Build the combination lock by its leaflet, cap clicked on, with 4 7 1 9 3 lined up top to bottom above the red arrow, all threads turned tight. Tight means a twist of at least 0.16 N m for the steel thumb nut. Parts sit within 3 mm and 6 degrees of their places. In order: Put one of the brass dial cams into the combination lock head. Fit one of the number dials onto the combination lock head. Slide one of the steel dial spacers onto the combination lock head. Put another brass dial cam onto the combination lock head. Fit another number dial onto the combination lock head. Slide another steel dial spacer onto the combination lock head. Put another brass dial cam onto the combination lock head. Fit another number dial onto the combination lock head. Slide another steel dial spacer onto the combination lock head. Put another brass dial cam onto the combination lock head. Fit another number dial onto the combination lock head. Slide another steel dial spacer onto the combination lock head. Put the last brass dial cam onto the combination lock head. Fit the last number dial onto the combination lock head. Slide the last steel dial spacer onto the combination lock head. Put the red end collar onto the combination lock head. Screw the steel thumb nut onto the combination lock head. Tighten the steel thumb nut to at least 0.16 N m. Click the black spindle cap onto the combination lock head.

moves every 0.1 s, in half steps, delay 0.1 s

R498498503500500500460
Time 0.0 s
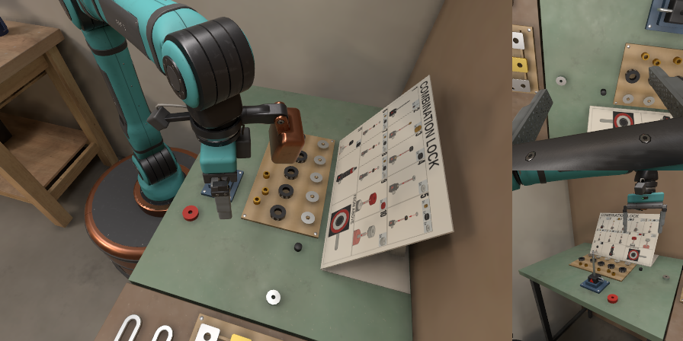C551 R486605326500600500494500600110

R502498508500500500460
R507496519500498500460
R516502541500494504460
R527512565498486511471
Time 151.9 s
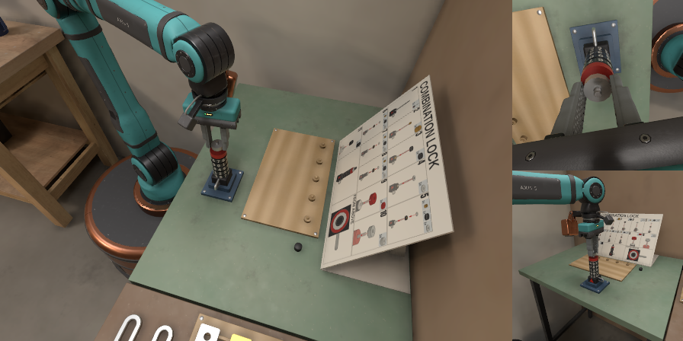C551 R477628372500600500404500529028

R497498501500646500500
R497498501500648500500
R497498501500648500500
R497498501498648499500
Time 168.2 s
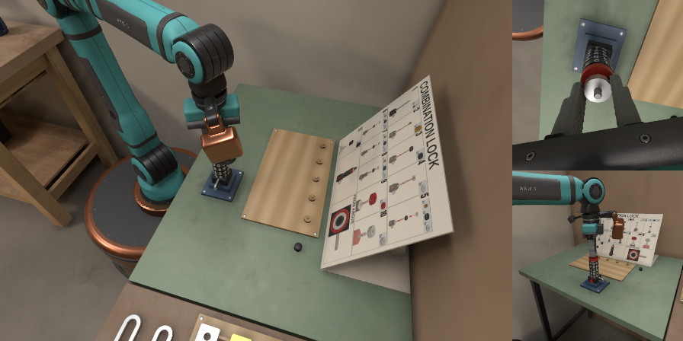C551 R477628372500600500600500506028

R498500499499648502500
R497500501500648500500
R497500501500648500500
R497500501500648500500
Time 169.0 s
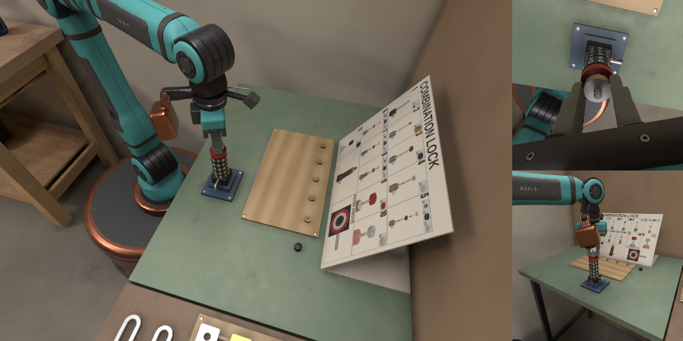C551 R477628372500600500503500400028

R497498501500598500500
R497498501500562500500
hold
hold
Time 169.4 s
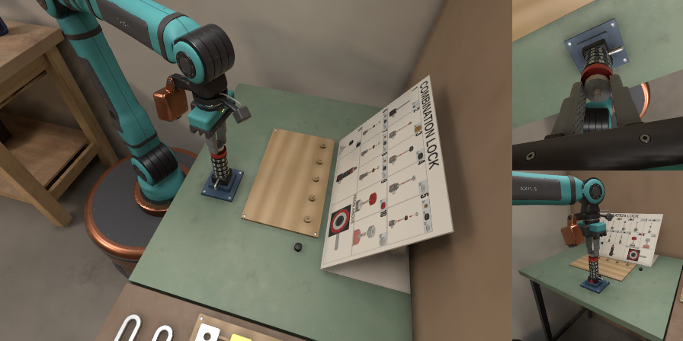C551 R477628372500600500453500412028

hold
hold
hold
R497498501500500500510
R497498501500500500507
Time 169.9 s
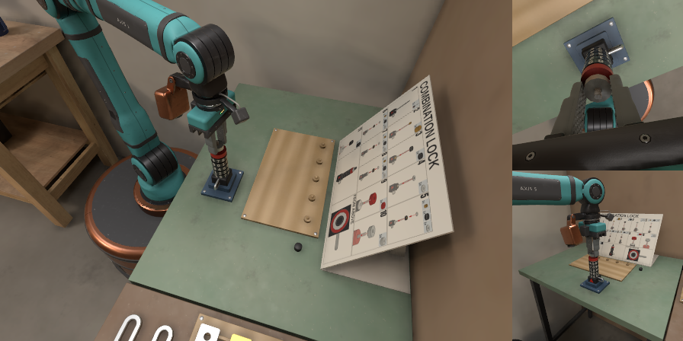C551 R477628372500600500451500413028

hold
hold
R498498499500486500500
R498498499500464500500
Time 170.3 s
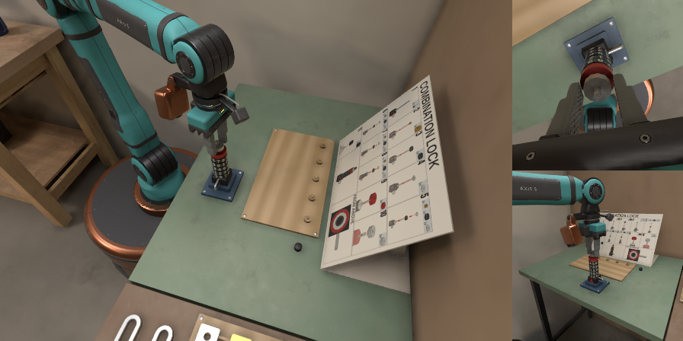C551 R477628372500600500451500413035

R497498501500432500500
R497500501500398500500
R497498501500374500500
R497498501500362500500
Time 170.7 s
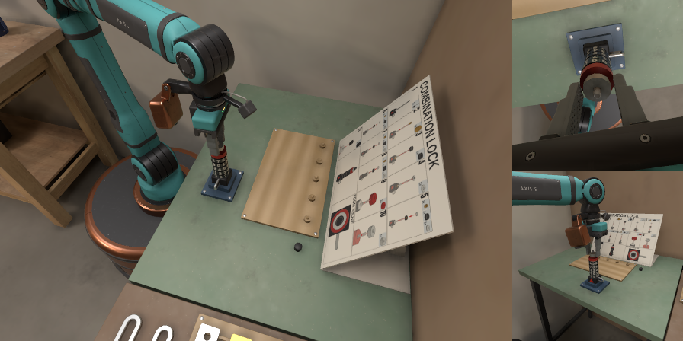C551 R477628372500600500486500401035

R499498502500358500500
R499498502500356500500
R499498502498356499500
R498498499498356499500
